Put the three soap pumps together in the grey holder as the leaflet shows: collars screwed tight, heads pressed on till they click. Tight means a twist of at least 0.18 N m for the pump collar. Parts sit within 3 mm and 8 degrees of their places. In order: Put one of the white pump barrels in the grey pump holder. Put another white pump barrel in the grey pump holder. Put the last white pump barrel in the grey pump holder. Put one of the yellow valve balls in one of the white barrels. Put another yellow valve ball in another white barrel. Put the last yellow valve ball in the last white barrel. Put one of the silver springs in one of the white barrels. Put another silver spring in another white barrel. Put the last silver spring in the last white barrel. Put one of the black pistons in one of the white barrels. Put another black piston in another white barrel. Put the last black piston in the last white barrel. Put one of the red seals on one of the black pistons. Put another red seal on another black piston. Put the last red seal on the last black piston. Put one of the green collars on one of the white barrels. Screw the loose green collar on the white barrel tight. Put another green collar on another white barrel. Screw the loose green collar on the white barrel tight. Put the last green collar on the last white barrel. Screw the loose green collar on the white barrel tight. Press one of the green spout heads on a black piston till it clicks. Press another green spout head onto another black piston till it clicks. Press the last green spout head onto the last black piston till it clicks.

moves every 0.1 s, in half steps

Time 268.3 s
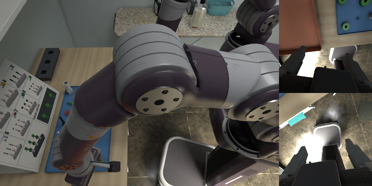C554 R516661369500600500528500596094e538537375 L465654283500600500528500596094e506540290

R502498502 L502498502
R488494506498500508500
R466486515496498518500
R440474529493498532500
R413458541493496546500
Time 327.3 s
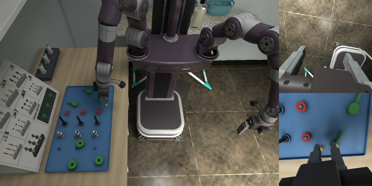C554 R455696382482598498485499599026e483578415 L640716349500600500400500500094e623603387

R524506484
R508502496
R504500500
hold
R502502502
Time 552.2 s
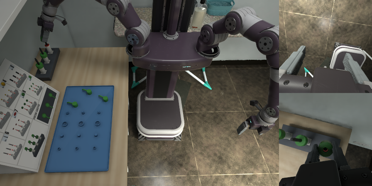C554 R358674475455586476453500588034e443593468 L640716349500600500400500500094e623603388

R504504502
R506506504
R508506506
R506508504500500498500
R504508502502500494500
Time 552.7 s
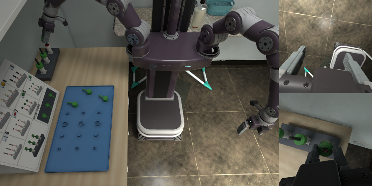C554 R359676475455586476453500588034e443593469 L640716349500600500400500500094e623603388

R504510502506500488500
R504512502510500482500
R506516502
R504520502
R504512504500500502500
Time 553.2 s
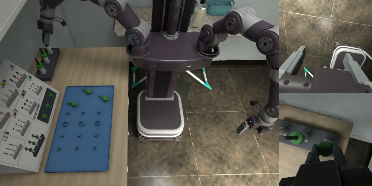C554 R359680475464591481453500588034e440596468 L640716349500600500400500500094e623603388

R506510504
R506508502
R504508502
R502506502
R500506500
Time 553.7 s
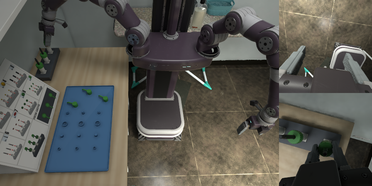C554 R359682476463591481453500588034e440597468 L640716349500600500400500500094e623603388

R500506500502500496500
R500504500504500490500
R500504500506500486500
R500504500508500484500
R502504502508500486500
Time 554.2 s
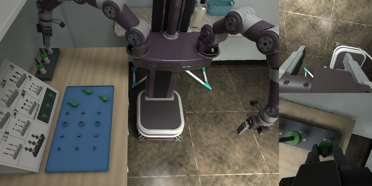C554 R359684475472595485453501588034e436600467 L640716349500600500400500500094e623603388

R504504502506500490500
R504502502504500494500
hold
hold
R502502502500500500514
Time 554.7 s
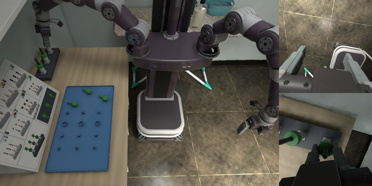C554 R359684475477597488453500588034e434601466 L640716349500600500400500500094e623603388

R502502502500500500512
hold
hold
R504498502
hold
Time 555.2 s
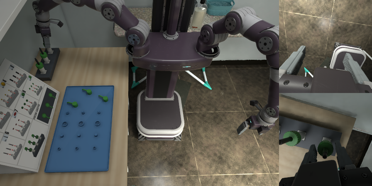C554 R359684475477597488453500588046e434601466 L640716349500600500400500500094e623603388

hold
hold
R500500500494472506500
R500502500492448512482
R502502502494462510500
R502500502
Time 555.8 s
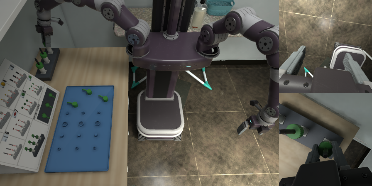C554 R358684475476595478433500574034e434603469 L640716349500600500400500500094e623603388

hold
R502500502500502500500
R502500502500520502493
R502500502500544502504
R502500502500562500500
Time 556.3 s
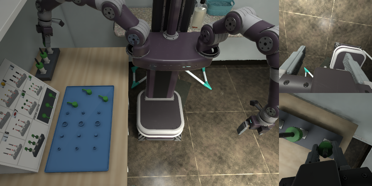C554 R358685475472595483446500584034e435601467 L640716349500600500400500500094e623603388

R502500504498574500500
R502500504498578500500
R502502504500578500500
R502502504500578500500
R502500502498580500500
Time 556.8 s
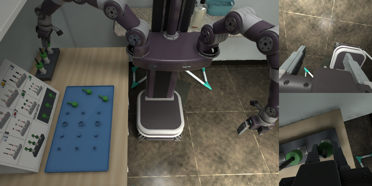C554 R358685475468594505516500599034e437596460 L640716349500600500400500500094e623603388

R502500502498580500500
R502500502500580500500
R504500502500580500500
R504500502498578502500
R504500504498568502500
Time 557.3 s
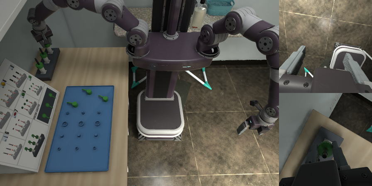C554 R358685476480595526579500561034e433600455 L640716349500600500400500500094e623603388

R502500502500554502514
R502500502500530502511
hold
hold
R504500502500496500500
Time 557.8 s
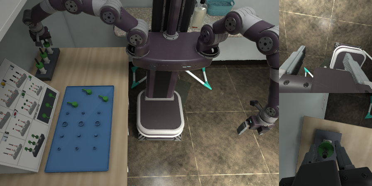C554 R358685476487594530592500539045e431603453 L640716349500600500400500500094e623603388

R502500500500474500500
R502500500500448500500
R504500502498426500500
R502498502498412500500
R502498502500408500500
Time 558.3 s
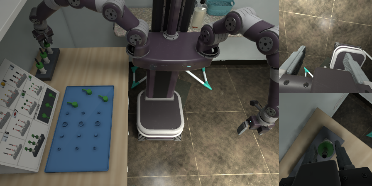C554 R358685475474595519559500581045e435597456 L640716349500600500400500500094e623603388

R502500502500406500500
R502500500500406500500
R502498500500406500500
R502498500498404500500
R502500502498406500500
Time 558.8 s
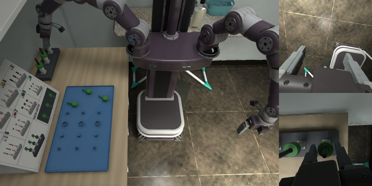C554 R358685475468595495483499599045e437598464 L640716349500600500400500500094e623603388

R504500502498420500500
R504500500500436500483
R504500500500464502500
R502500502500488502500
R502500502
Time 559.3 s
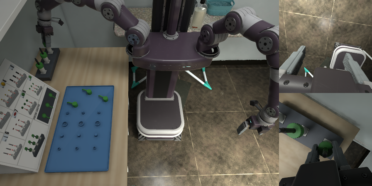C554 R358685475476595478432500573034e434603469 L640716349500600500400500500094e623603388

R502500502500504500500
R502500502498522500493
R502500502500544500500
R502500502500562500500
R502500502500574500500
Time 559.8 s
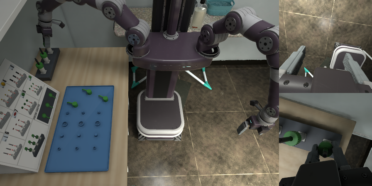C554 R358685475470595486457500590034e436599466 L640716349500600500400500500094e623603388

R502500504500578500500
R502500504498578500500
R502500504498578500500
R502500502500580500500
R502500502500580500500
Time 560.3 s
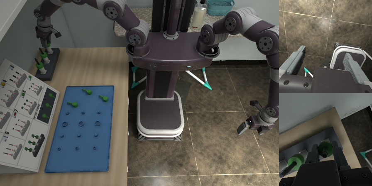C554 R358685475469595510530500595034e437596459 L640716349500600500400500500094e623603388

R502500502498580500500
R502500502498580502500
R504500502500578502500
R502500502500568502500
R502500502498554502514
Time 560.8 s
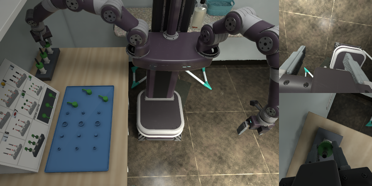C554 R358685476484595528586499551034e432601454 L640716349500600500400500500094e623603388

R502500502498530502511
hold
hold
R504500502500496502500
R502500502500474500500
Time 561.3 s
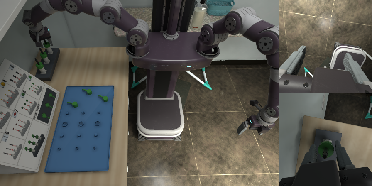C554 R358685476487595530591500540045e431603453 L640716349500600500400500500094e623603388

R502498502500448500500
R502498502498426500500
R502500502498412500500
R502500500500408502500
R504498500500406500500
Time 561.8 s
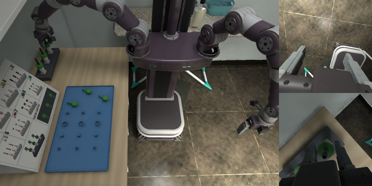C554 R358685475471595514544500590045e436596458 L640716349500600500400500500094e623603388

R502498502500406500500
R502500502498406500500
R504500500498406500500
R504500500500406500500
R502500500500418500500
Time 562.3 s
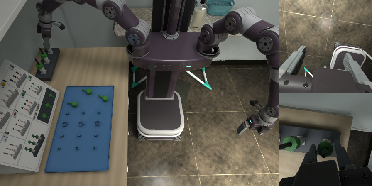C554 R358685475471595486457500590045e436599466 L640716349500600500400500500094e623603388

R502500500498436500483
R504500500498464500500
R504500502500488502500
hold
hold
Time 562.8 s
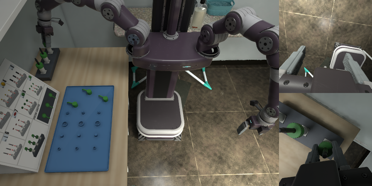C554 R358685475476595478432500573034e434603469 L640716349500600500400500500094e623604388

R502500502500502500494
hold
R502500502500500500500
hold
R502500502500504500500
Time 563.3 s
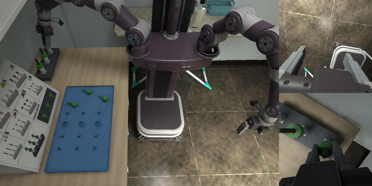C554 R358685475476595478433500574034e434603469 L640716349500600500400500500094e623603388

R502500502500522500500
R502500504500542500500
R502500504500560500500
R502500504500574500500
R502500504500578500500
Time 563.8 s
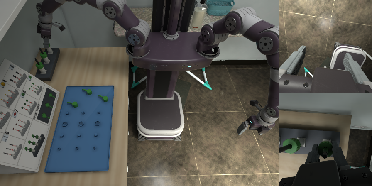C554 R358685475468595493478500598034e436598465 L640716349500600500400500500094e623603388

R502500504500578500500
R502500504500578500500
R502500502498580500500
R504500502498580500500
R504500502500580500500
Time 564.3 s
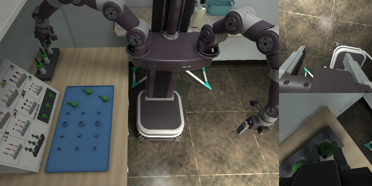C554 R358685476471595514544500590034e436596458 L640716349500600500400500500094e623603388

R502500502500580502500
R502500502500578502500
R502500502498568502500
R502500502498554502514
R502500502500530502512
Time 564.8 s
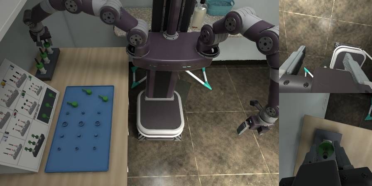C554 R358685476487595529590499543042e431603453 L640716349500600500400500500094e623603388

R504500502500510502500
hold
R502500502498494500500
R502500500500472500500
R502500500500448500500
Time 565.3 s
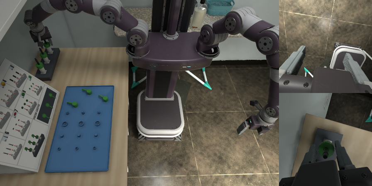C554 R358685475483594528585500552046e431602454 L640716349500600500400500500094e623603388

R502498502498428500500
R502498502498414500500
R502498502500406502500
R502498502500404502500
R502500502500406500500
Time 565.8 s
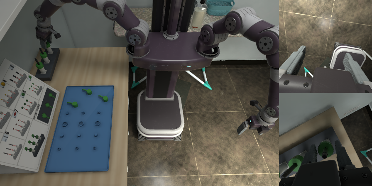C554 R358685475468594506518500598046e437596459 L640716349500600500400500500094e623603388

R502500500500406500500
R502500500498406500500
R504500500498408500500
R504500500500418500500
R504500500500436500482
